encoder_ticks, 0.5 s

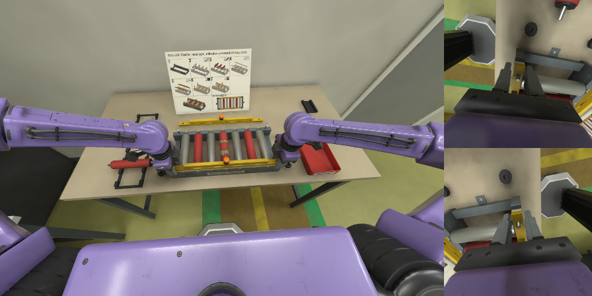R joints 127 66 44 131 -62 -86 -7, 381 -247 82, 0 0 -100, -100 -1 0, 30. L joints 137 39 35 130 -56 -63 -5, 378 171 81, 0 0 -100, 100 1 0, 30. Torso joints 760. Base. Head -4 57. Camera 120 -5 612, 54 -3 -84, -6 -100 0
3498,2803,2543,3543,1348,1069,1969,30,3601,2496,2450,3529,1416,1327,1997,30,760,0,0,2048,2006,2700

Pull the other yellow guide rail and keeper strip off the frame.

3487,2802,2540,3541,1332,1082,1966,30,3585,2498,2452,3527,1396,1333,2004,30,761,0,0,2048,2006,2700
